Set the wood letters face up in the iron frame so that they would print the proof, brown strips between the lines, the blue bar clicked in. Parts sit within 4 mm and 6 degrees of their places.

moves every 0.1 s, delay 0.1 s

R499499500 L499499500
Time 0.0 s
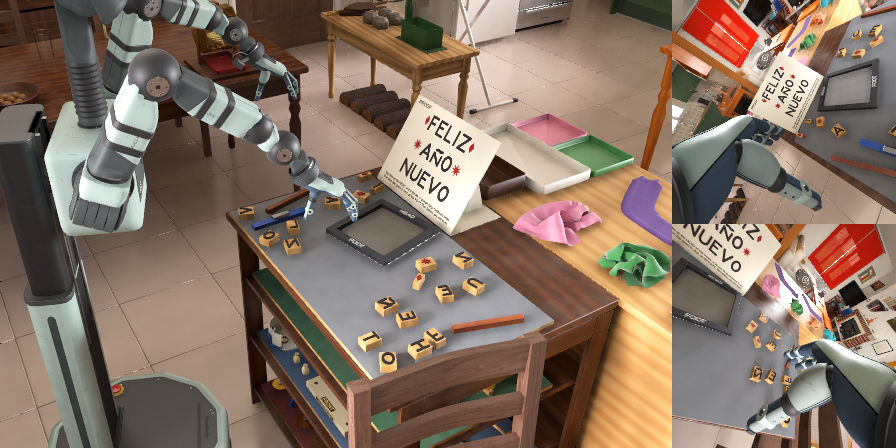C533 R491711577500600500599500515081t513490603i518589604m503589605r489590602e413620550 L456693693500600500401500485080t513510603i518411604m503411605r489410602e386616648

hold
Re499504500 Le499504500
R499499499e496507499 L499499499e497508499
Re494510498 Le495511498
Re493511498 Le495513499
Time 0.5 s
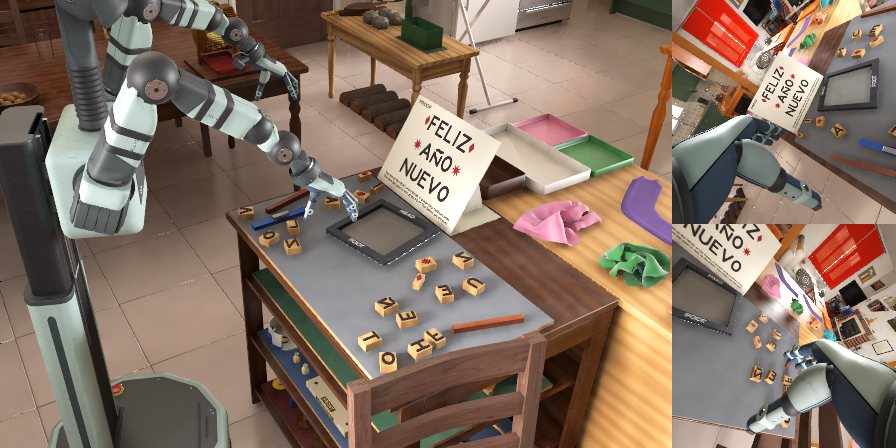C533 R492711577500600500599500515081t513490603i518589604m503589605r489590602e412622550 L456693693500600500401500485080t513510603i518411604m503411605r489410602e386617648

Re492514499 Le494516499
Re491516499 Le493518499
Re491516499 Le494518500
Re492516498 Le496518499
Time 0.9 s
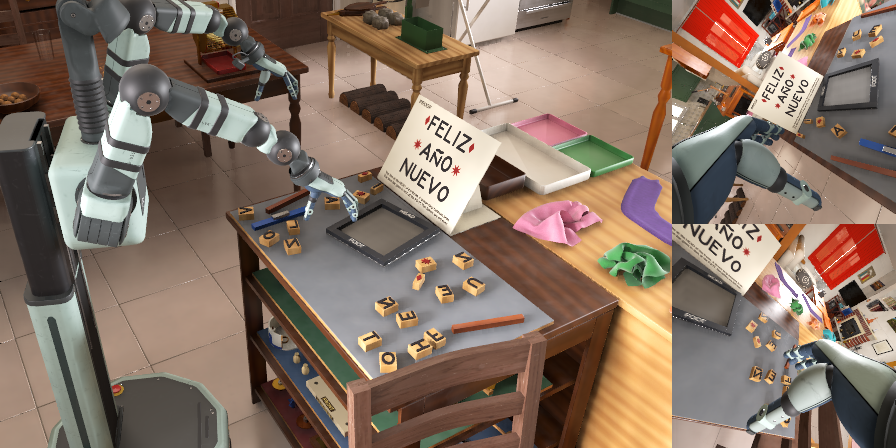C533 R491711577500600500599500515081t513490603i518589604m503589605r489590602e409627549 L456693693500600500401500485080t513510603i518411604m503411605r489410602e383624647

Re493515499 Le499518497
Re494514499 Le501517497
R499500500e496512500 Le501514498
Re498509500 L499500500
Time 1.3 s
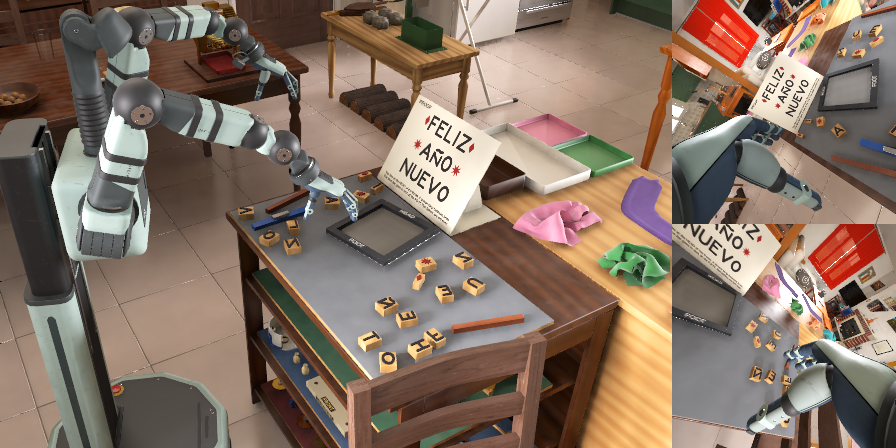C533 R491711577500600500599500515081t513490603i518589604m503589605r489590602e405633549 L456693693500600500401500485080t513510603i518411604m503411605r489410602e381631646

hold
hold
hold
hold
hold
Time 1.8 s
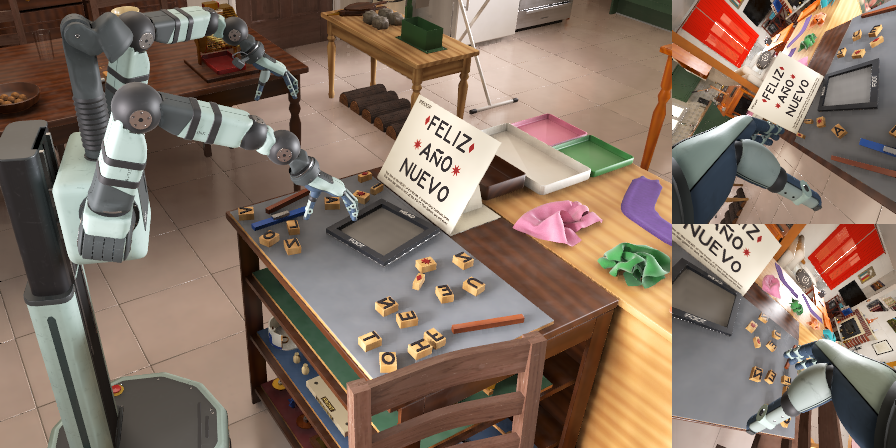C533 R491711577500600500599500515081t513490603i518589604m503589605r489590602e404635549 L456693694500600500401500485080t513510603i518411604m503411605r489410602e381633646

Ri499500500m500496500r500499500
Ri498500500m500476497r500485501
Ri496500500m501455480r501459492
Ri496500500m502456466r502448467
Rm501474463r502463457
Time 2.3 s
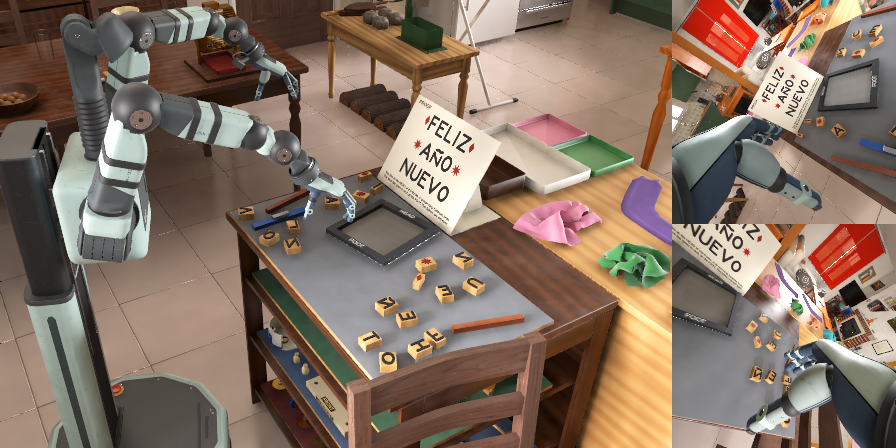C533 R491711577500600500599500515079t513490603i516589604m503573604r490580603e404635549 L456693694500600500401500485080t513510603i518411604m503411605r489410602e381634646

Rm501491476r502485467
hold
Rr500499494
Rr500500496
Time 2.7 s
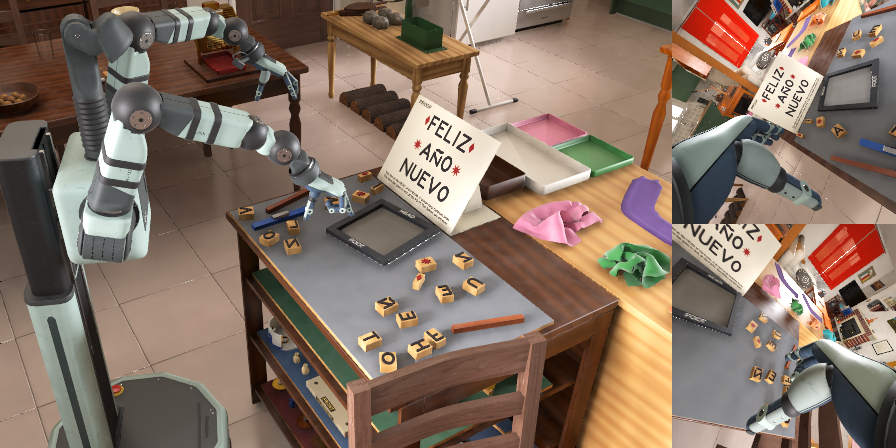C533 R491711577500600500599500515060t513490603i513588604m505537564r492534561e404635549 L456693694500600500401500485080t513510603i518411604m503411605r489410602e381634646

Rr500501497 Li499500500m500504500r500501500
Li498500500m500524497r500515501
Li496500500m501545480r500540492
Li496500500m501544466r502553468
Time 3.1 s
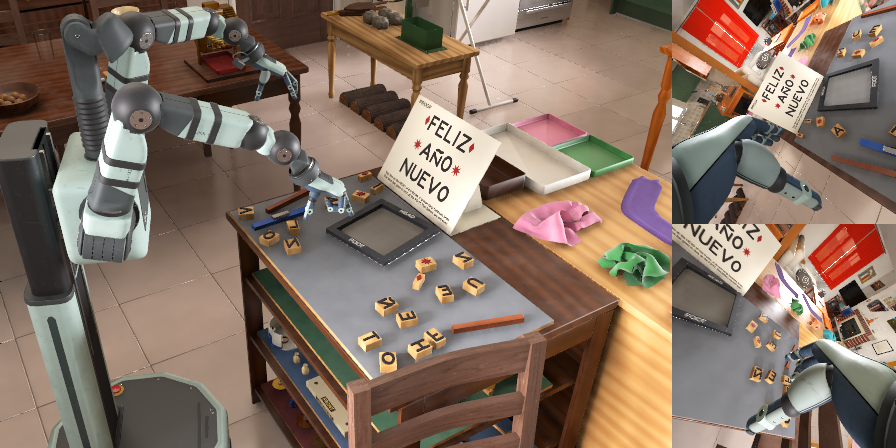C533 R491711577500600500599500515060t513489603i513588604m505537563r492534556e404635549 L456693694500600500401500485080t513510603i517411604m503413605r489411602e381634646

Lm501526463r502538454
Lm501509477r502515464
hold
Lm500501496r500500495
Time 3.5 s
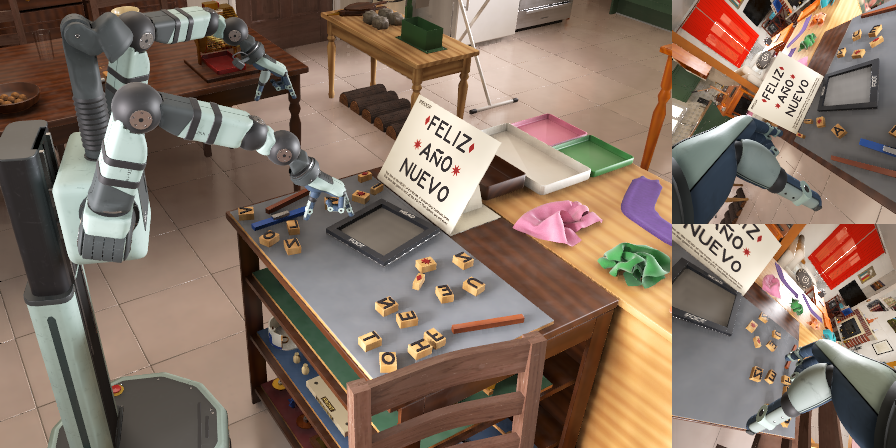C533 R491711577500600500599500515060t513489603i513588604m505537563r492534556e404635549 L456693694500600500401500485060t513510603i513412604m505462566r491467560e381634646

Lr500500498
B501499505
B502497514
B504495525
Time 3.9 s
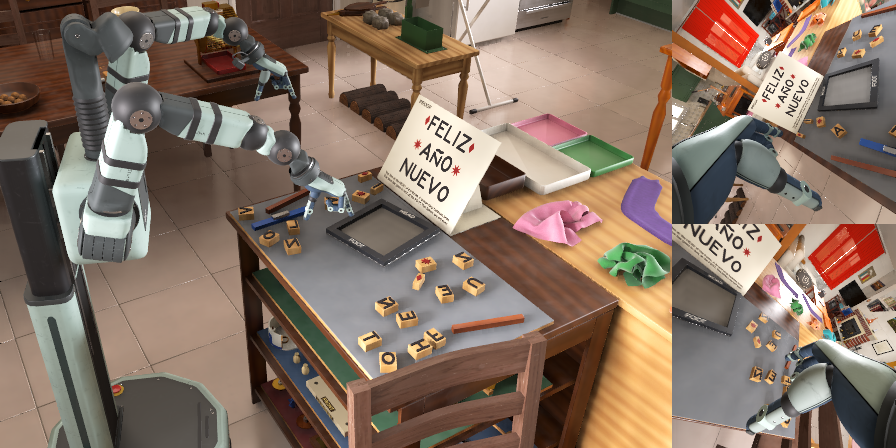C533 R492711577500600500599500516060t513489603i513588604m505537563r492534556e404635549 L456693694500600500401500484060t513511603i513412604m505463562r491466556e381634646

L499500499 B506493536
B508492547
B509490556
B510489563
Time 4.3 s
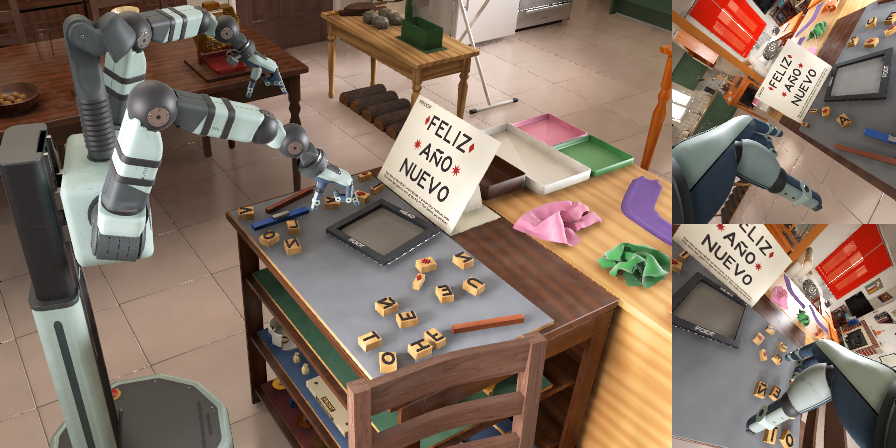C533 R496711589500600500597500526060t513489603i513588604m505537563r492534556e412635552 L448693701500600500403500474060t513511603i513412604m505463562r492466555e379634647

B512488569
B513487575
B513486578
B513485582
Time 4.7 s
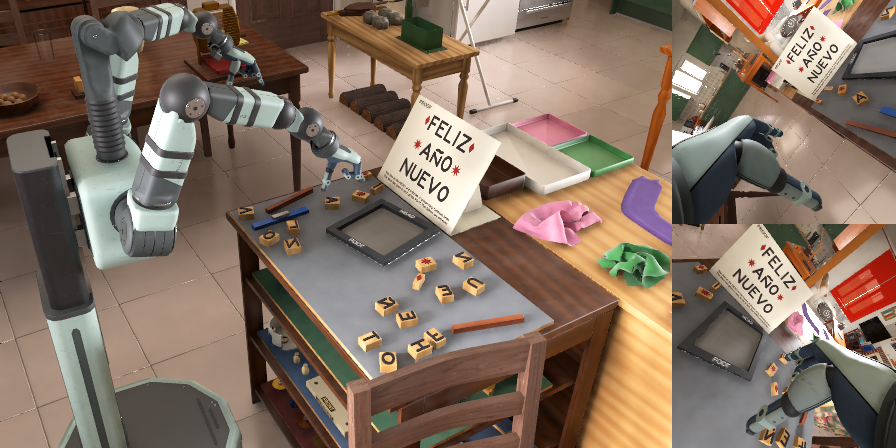C533 R500711614500600500590500544060t513489603i513588604m505537563r492534556e426635561 L432693714500600500410500456060t513511603i513412604m505463562r492466555e374634647

B514485581
B514486580
B513487577
B512487573
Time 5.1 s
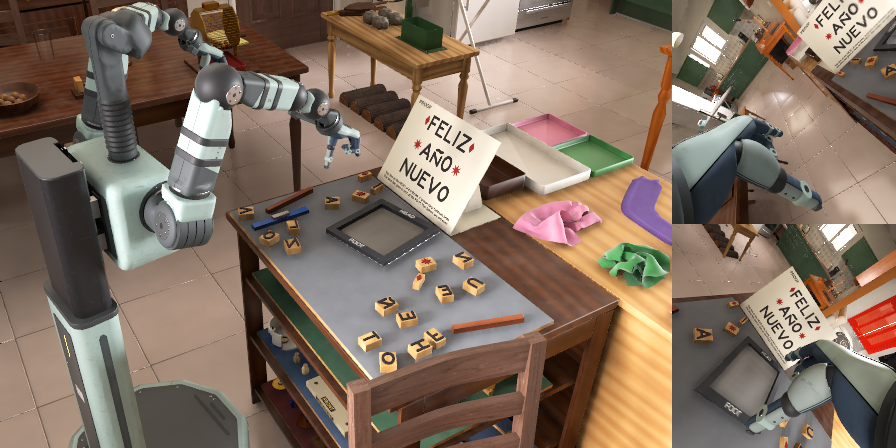C533 R500711640500600500578500562060t513489603i513588604m505537563r492534556e439635574 L411693724500600500422500438060t513511603i513412604m505463562r492466555e369633646

B511488568
B510489560
B509490551
B507492542
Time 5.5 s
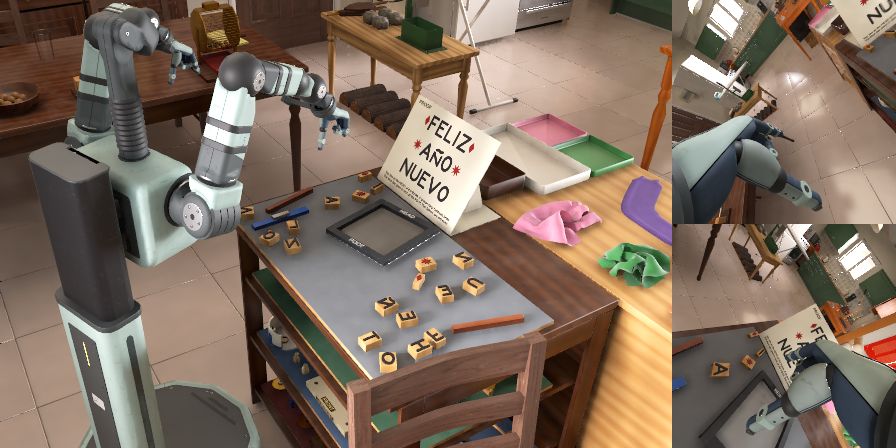C533 R494711666500600500564500577060t513489603i513588604m505537563r492534556e448635588 L390693729500600500436500423060t513511603i513412604m505463562r492466555e365633644

B505494532
B503496521
B502498510
hold
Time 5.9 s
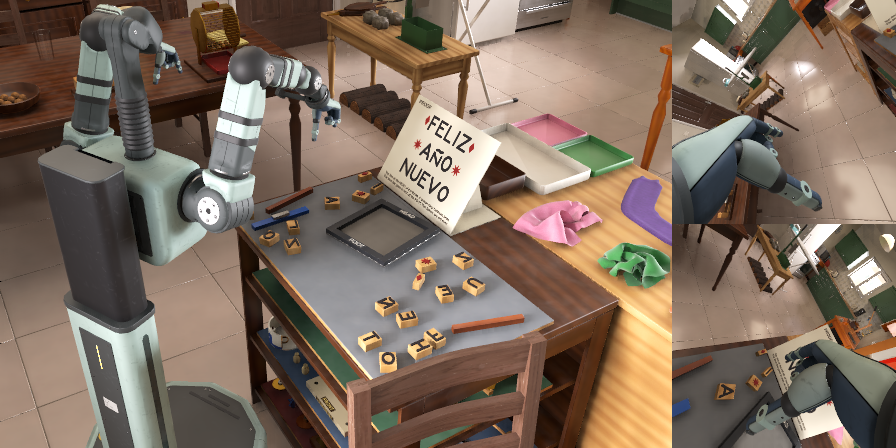C533 R488711680500600500554500584060t513489603i513588604m505537563r492534556e451635595 L377693730500600500446500416060t513511603i513412604m505463562r492466555e363633642

hold
R503507505500502500500t500501500i500499500
R508515512500504500500t500504501i500497501
R516528522500507500500t500505501i500496501
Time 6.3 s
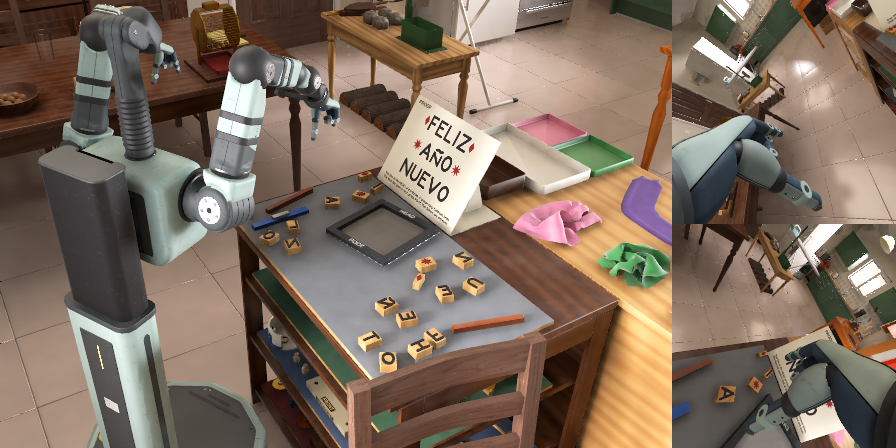C533 R488711680500600500554500584060t513489603i513587604m505537563r492534556e452636597 L377693730500600500447500415060t513511603i513412604m505463562r492466555e363633643

R523538531500509500500t500508502i500496501r500500499
R528547539500511500500t500517503i500487502m500500498r500500498
R530551543501513500500t500503500i500502499m500500499r499500500
R531554544501513499500t500500499i500504498r500500501
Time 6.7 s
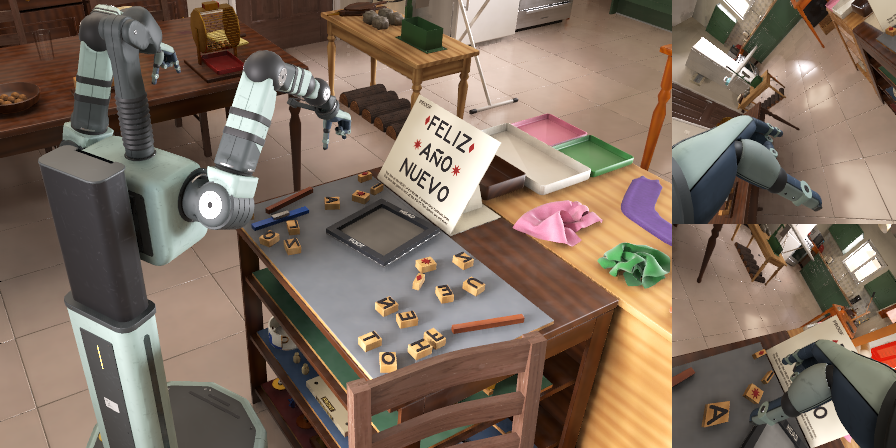C533 R498727694499600499564501577045t513499606i513577607m505537562r492534555e458646615 L377693730500600500447500415060t513511603i513412604m505463562r492466555e363634643

R531553543501513499500t500498498i500506497m500500501r500500501
R528545540501512499500t500501499i500499498
R525535535501511500500t500504500i500496499
R519526526501508500500t500504500i500500499
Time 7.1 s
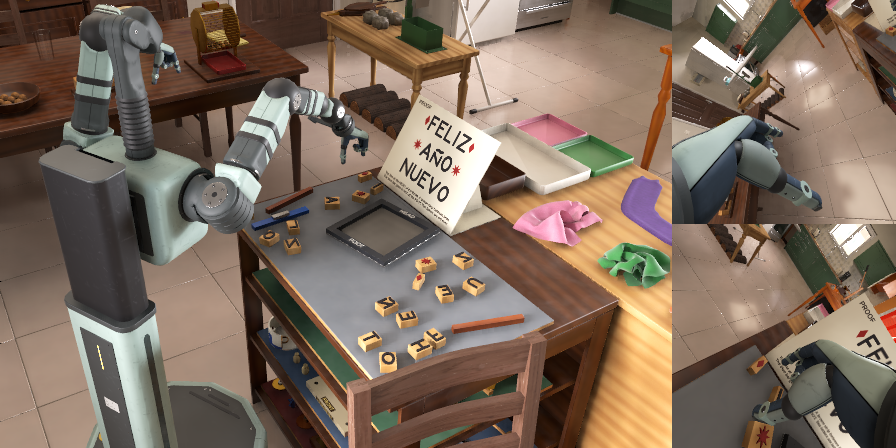C533 R509747710499600499576501565044t513501605i513577607m505537562r492534556e463671636 L377693730500600500447500415060t513511603i513412604m505463562r492466555e363633642

R513520517500506499500t500502500i499500500
R507515508t500509500i500491500m500500499r500500499
R501513502t500499500i500499500m500499500r500499500
R500508499t500502500i500499500m500499500r500499500
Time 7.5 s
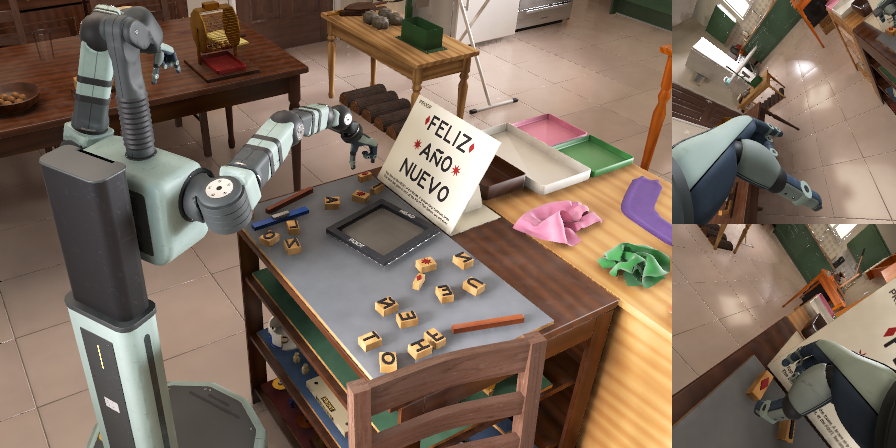C533 R517759721500600499583501556037t513506605i513573606m505537562r492534555e464693643 L377693730500600500447500415060t513511603i513412604m505463562r492466555e363633642

R499503499501500500500t500498500i500503500m500500501r500500501
Rr500501500
R500499499
hold
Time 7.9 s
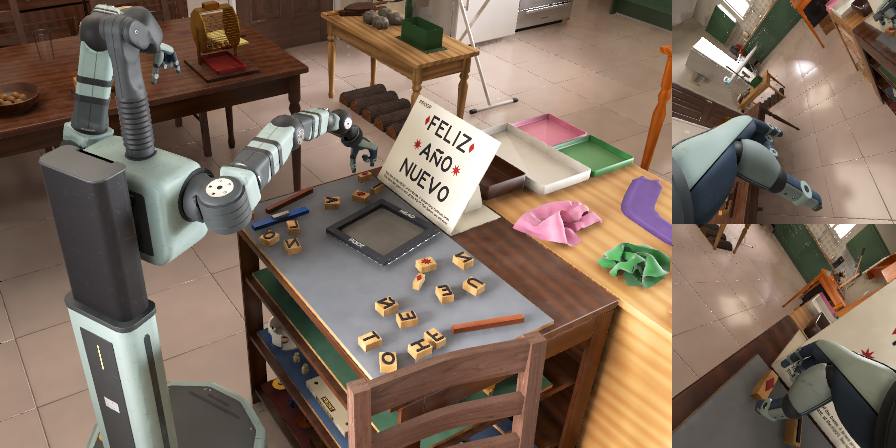C533 R517761721500600500583500556036t513506605i513573606m505536563r492534556e464695643 L377693730500600500447500415060t513511603i513412604m505463562r492466555e363633642

hold
hold
hold
R499499497
R498498496
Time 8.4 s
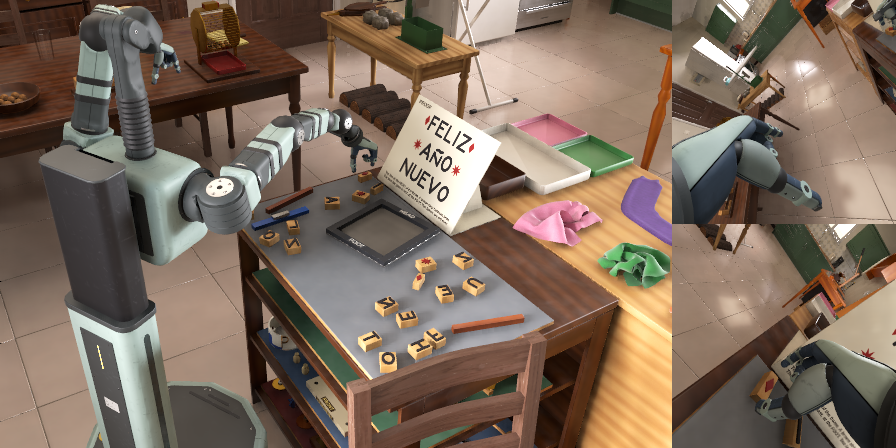C533 R517761721500600500583500556036t513506605i513573606m505537563r492534555e464696644 L377693730500600500447500415060t513511603i513412604m505463562r492466555e363633642

hold
hold
hold
R500507497
